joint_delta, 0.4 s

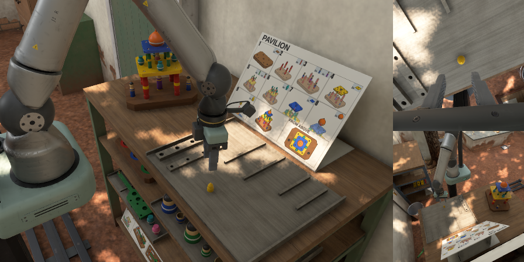R joints 1 26 -38 122 25 40 -35, 391 -228 973, -1 1 -100, -36 -93 0, 39. Torso joints 572. Base. Camera -2 -743 1533, 46 67 -59, 83 -56 0

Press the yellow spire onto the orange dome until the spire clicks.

R547551550509551441454500 B500500500
